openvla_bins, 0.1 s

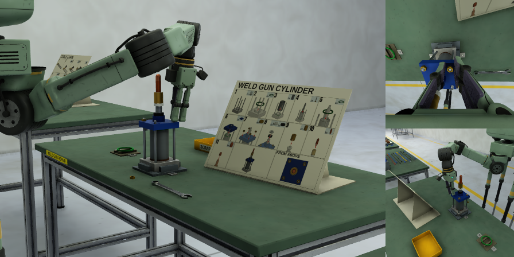R -50 -42 1669, -14 97 19, 49 24 -84, 19. Base. Camera 408, 0 -99 -17

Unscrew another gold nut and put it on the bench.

128 128 127 122 173 137 40 128 128 128
